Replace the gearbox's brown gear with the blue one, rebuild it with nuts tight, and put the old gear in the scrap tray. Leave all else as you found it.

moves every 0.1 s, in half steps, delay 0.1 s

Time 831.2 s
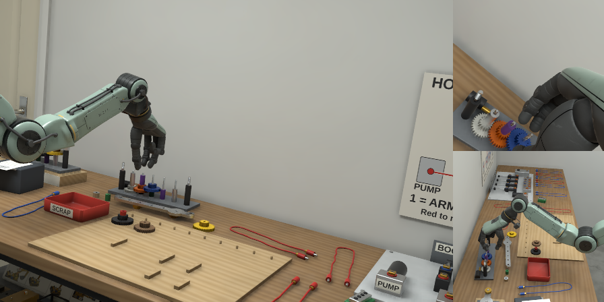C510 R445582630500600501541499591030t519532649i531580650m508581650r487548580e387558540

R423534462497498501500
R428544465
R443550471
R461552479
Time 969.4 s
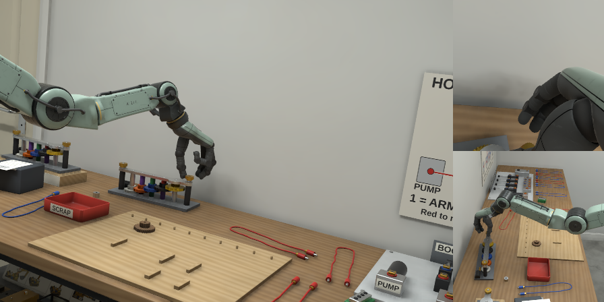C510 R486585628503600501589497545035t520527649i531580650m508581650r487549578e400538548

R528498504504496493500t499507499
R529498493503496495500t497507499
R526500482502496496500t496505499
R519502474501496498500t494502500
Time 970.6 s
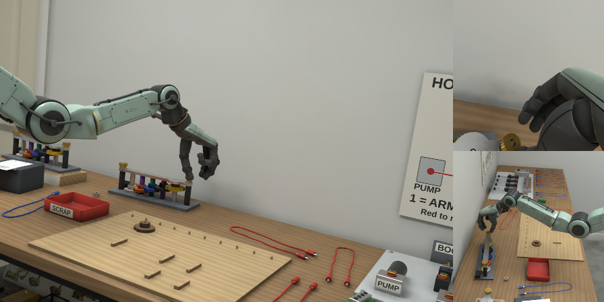C510 R488584622507600504585492553030t514531648i531580650m508581650r487549579e400545542

R486504533t508499501
R500500534500498500500
R511500529500496500500t505506500
R522498519502496501500t502506499
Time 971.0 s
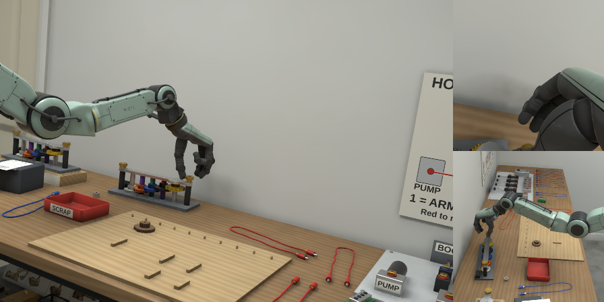C510 R485585629507600504583492555035t522526650i531580650m508581650r487549579e399543545

R527498508502496501500t500506499
R527498497500496500500t498504499
R525498488t496503499
R518500480501496498500t494502500
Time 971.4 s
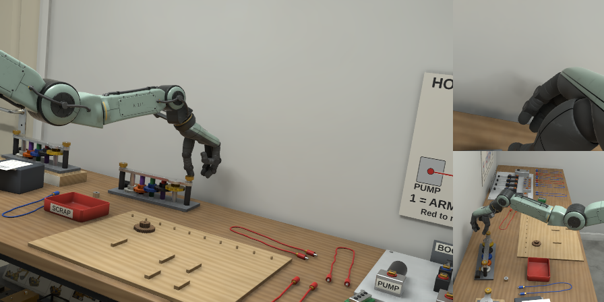C510 R490584630506600504581493558028t526533648i531580650m508581650r487549579e403535547

R513500473t493500500
R500504470500496500500t495497501
R489502474500496500500t496495501
R478502481500496500500t497493501
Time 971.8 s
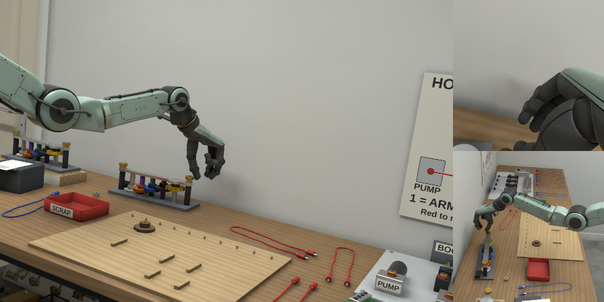C510 R492584625506600505580492560023t519538648i531580650m508581650r487549579e404538543

R472502489499496502500t499492501
R470502500499496502500t501491501
R471502511500496500500t503492502
R476504523500496500500t505494501
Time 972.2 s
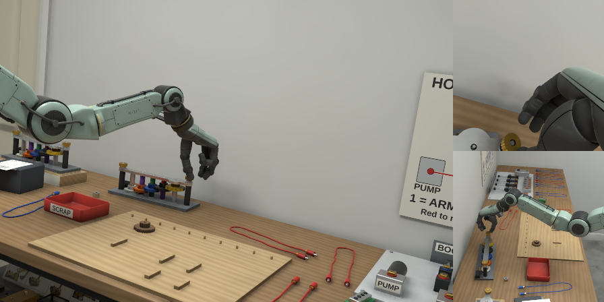C510 R488584623506600505578492562031t514531648i531580650m508581650r487549579e401545540

R484504530499496502500t507498501
R496500532500496500500t508503500
R507500529500496500500t506506500
R517498523500496500500t504509499
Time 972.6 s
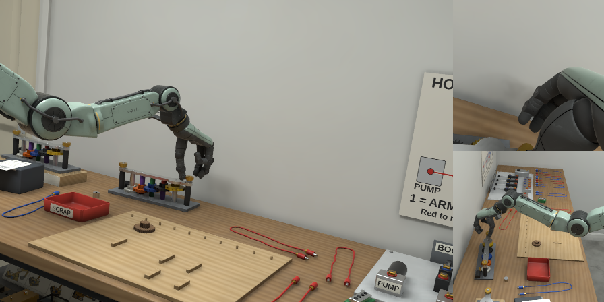C510 R485585628506600505576492565039t520522650i531580650m508581650r487549579e400543543

R525498516t501510499
R529498502503498499500t499510499
R526500489503496499500t497506499
R520500481500496500500t496503499
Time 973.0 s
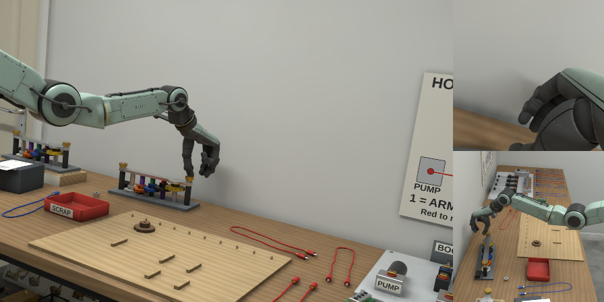C510 R490585631506600505574492566028t525534649i531580650m508581650r487549579e404535546

R513500475500496500500t495500499
R503502474500496500500t496498500
R492504473500496500500t497496501
R481500480500496500500t499495501
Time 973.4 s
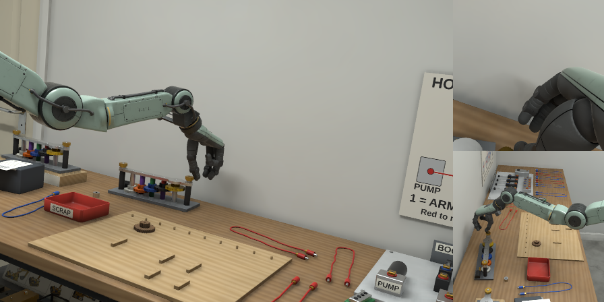C510 R492585626506600505572492569024t519538647i531580650m508581650r487549579e406537543

R473502487500496500500t499493502
R470502497500496500500t501492502
R468502508499496502500t503491502
R472502521499496502500t506493501
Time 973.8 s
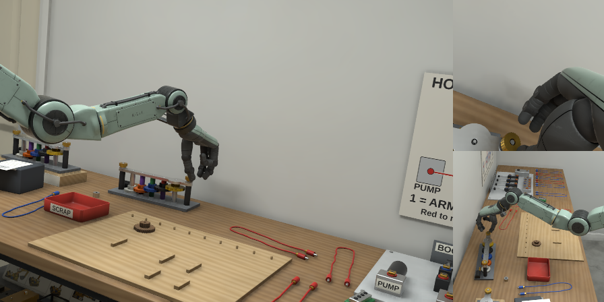C510 R488584623506600506570491571029t514533648i531580650m508581650r487549579e403544539

R481504531499496502500t507497501
R493502533500496500500t508502500
R503500531t506506499
R515498527502498501500t503509499
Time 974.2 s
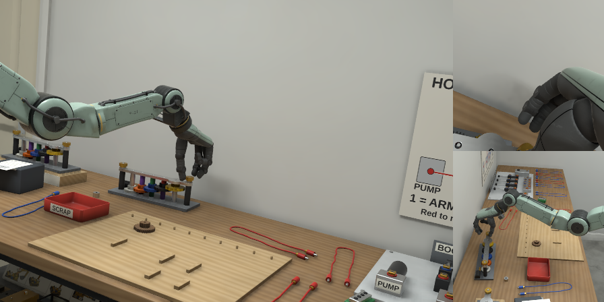C510 R484585628505600505568492573039t521523650i531580650m508581650r487549579e401543542

R523498517500496500500t500509499
R528498504500496500500t499506499
R526498494501496498500t497504499
R522500485501496498500t496502499
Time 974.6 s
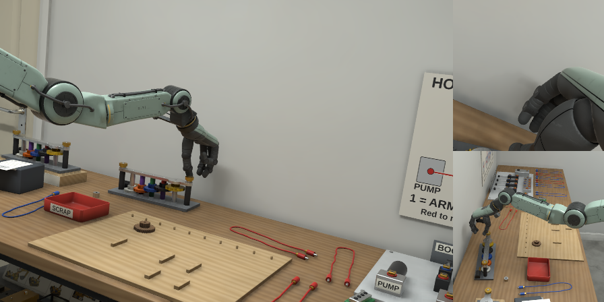C510 R489585632505600505566493575028t524534648i531580650m508581650r487549579e405534545

R517502477500496500500t495500500
R508502473500496500500t495497501
R495502472502496501500t496495501
R483502477500496500500t496493502
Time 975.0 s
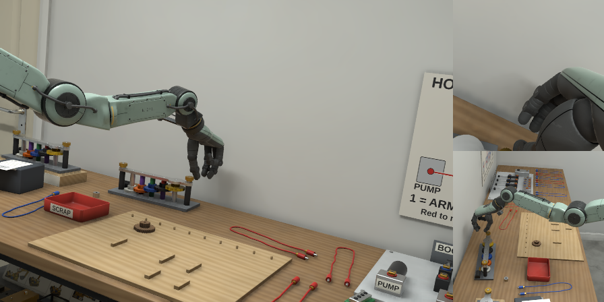C510 R492585627505600506564492577023t520539647i531580650m508581650r487549579e408534542

R476502482500496500500t498491502
R470502493499496502500t500490502
R469504503499496502500t503491501
R477502508t505494501
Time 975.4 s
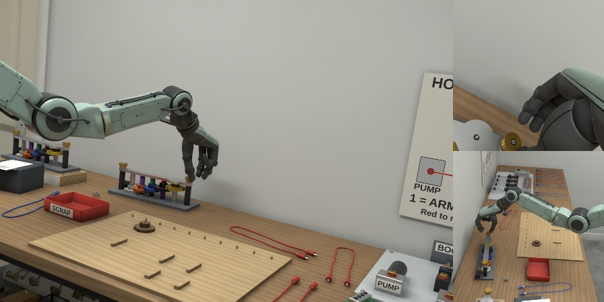C510 R487584623505600506562492578031t514531649i531580650m508581650r487549579e405542539

Rt507498501
Rt506501500
Rt504504500
R499500502t502505499
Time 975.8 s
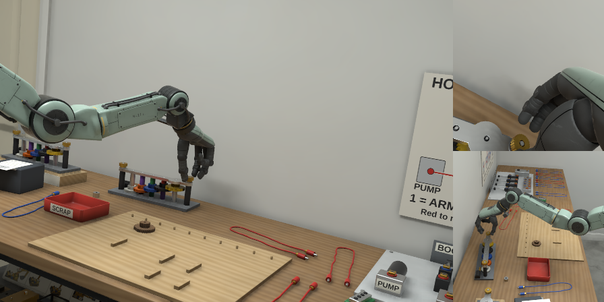C510 R485585624505600506561492579036t520525650i531580650m508581650r487549579e403544539

R494500511t501506499
R490500522t501507499
R494498528t501508499
R502498530t501509499
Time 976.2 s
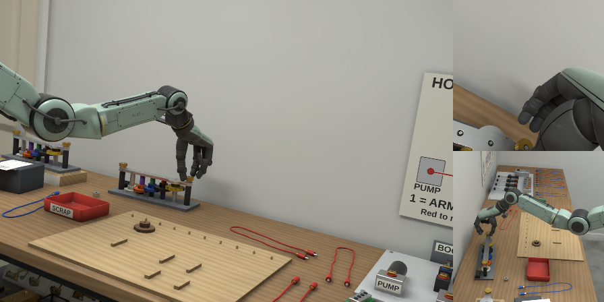C510 R483585627504600506561492579036t521525649i531580650m508581650r487549579e403543540

R515500527t500510498
R524498518t499509498
R529498505t497506499
R528500495t498501500
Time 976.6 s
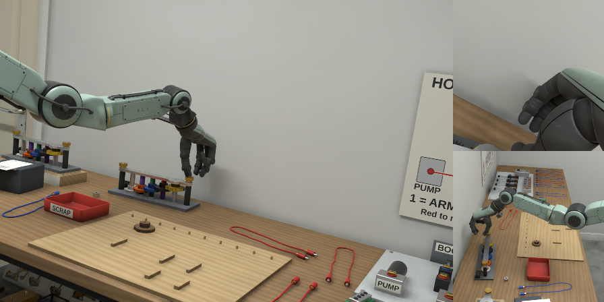C510 R487585632504600506561493579026t522536648i531580650m508581650r487549579e405536544

R524500486t498497501
R516500479t499495501
R505502473
R496502470t498493501
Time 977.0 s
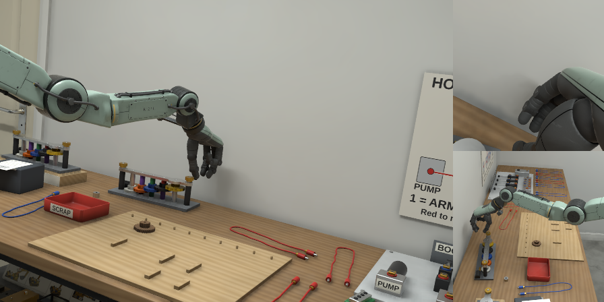C510 R491585629505600507561492579023t521538648i531580650m508581650r487549579e408532543

R485502473t498490502
R477500480t499489502
R470502493t501488502
R468504505t503491501
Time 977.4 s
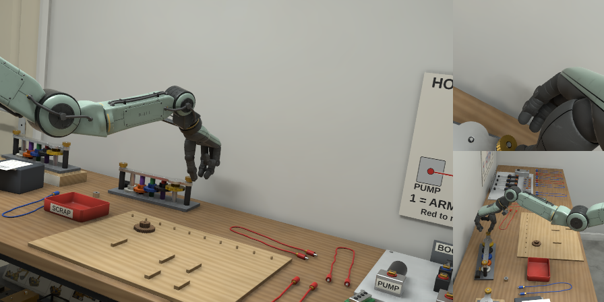C510 R489584624505600507561492579029t516533648i531580650m508581650r487549579e406540539

R471506516t505494501
R478504524t506499501
R491500529t505503500
R502498529t503506500
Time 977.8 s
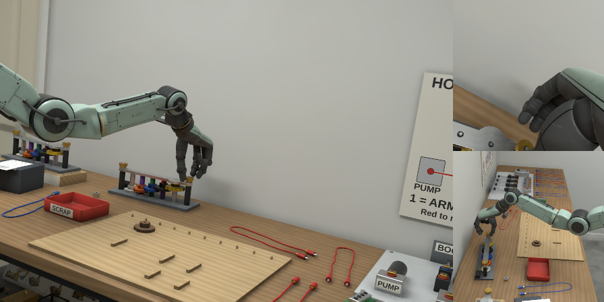C510 R483585627505600506561492579039t520522650i531580650m508581650r487549579e403544540

R514500521t501507499
R523500517t499508499
R527500506t497507499
R528500495t496505499
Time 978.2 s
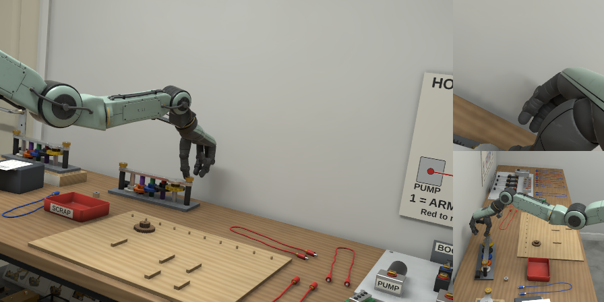C510 R486585632504600506561493579032t524530649i531580650m508581650r487549579e405536544

R528500483t495503499
R521500475t494500499
R506502472t496498500
R496502470t497496501
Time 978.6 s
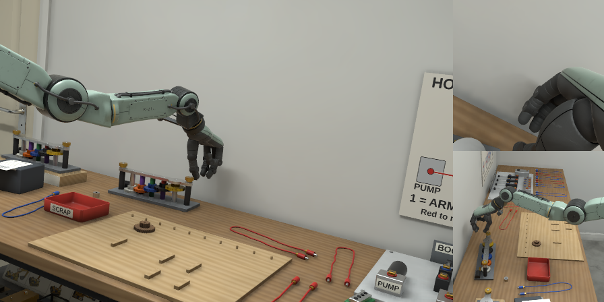C510 R492585629504600506561492579024t520538647i531580650m508581650r487549579e408532543

R487502474t498493502
R477502480t499492502
R471502491t501492501
R468502505t503493501
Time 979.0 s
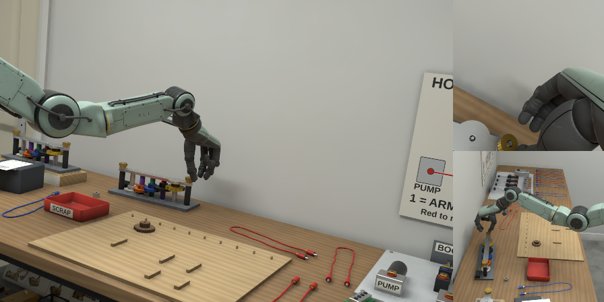C510 R489585623505600507561492579027t515534648i531580650m508581650r487549579e406541539

R470502518t505495501
R477502526
R489500533t506502500
R502500533t505505500
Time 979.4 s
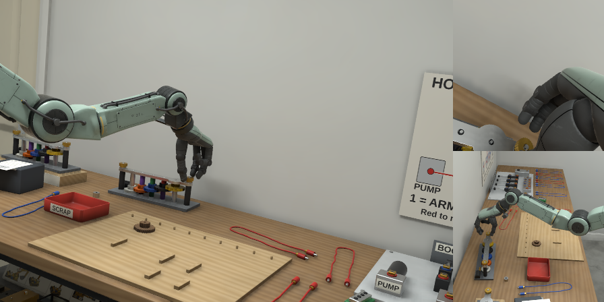C510 R483585627505600506561492579037t518524650i531580650m508581650r487549579e402544540

R515498527t503507499
R523498520t501508499
R529498509t499506499
R530500496t497504499
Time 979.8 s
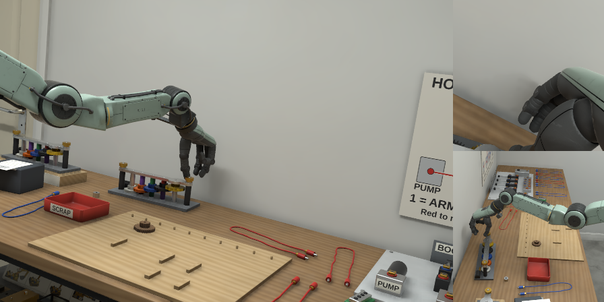C510 R487585632504600506561493579030t524531649i531580650m508581650r487549579e405536544

R525500484t497501500
R518500476t496499500
R506502472t497497501
R496502470t497496501
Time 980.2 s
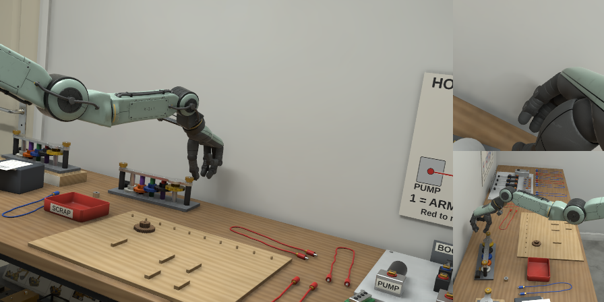C510 R492585629505600506561492579025t521537648i531580650m508581650r487549579e409532543

R485502473t498493501
R475502479t499492501
R468502492t501492501
R466502504t503493501
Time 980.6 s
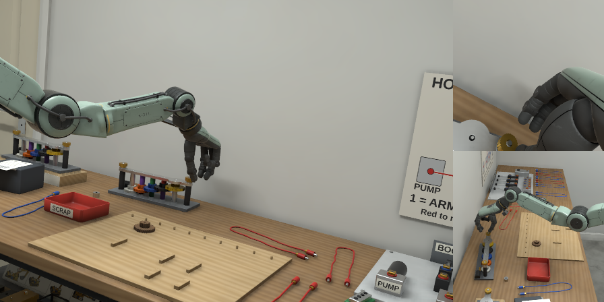C510 R489585623505600507561492579029t516533648i531580650m508581650r487549579e406541539

R472502519t504497501
R478500527t505500501
R492498532t504503500
R502498533t503506500
